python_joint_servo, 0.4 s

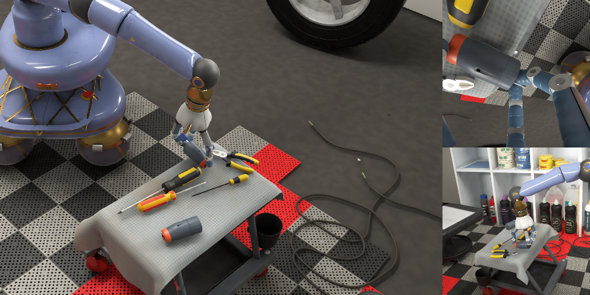R joints -33 71 40 51 -36 78 -156, 441 441 383, -14 -11 -98, -75 -63 18, 51, tips 0 -87 140, 6 2 142, -6 2 142. Torso joints 81. Camera 1536 382 1346, -74 10 -66, 7 99 8
arm.servo_j([-0.571, 1.244, 0.698, 0.891, -0.633, 1.364, -2.725])
arm.gripper.move(0.051)
arm.move_thumb(0.000, -0.087, 0.140)
arm.move_index(0.006, 0.002, 0.142)
arm.move_middle(-0.006, 0.002, 0.142)
torso.move(0.081)

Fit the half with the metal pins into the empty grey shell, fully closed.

arm.servo_j([-0.561, 1.171, 0.660, 0.851, -0.600, 1.397, -2.534])
arm.gripper.move(0.036)
arm.move_thumb(0.000, -0.080, 0.143)
arm.move_index(-0.006, -0.003, 0.134)
arm.move_middle(0.007, -0.003, 0.134)
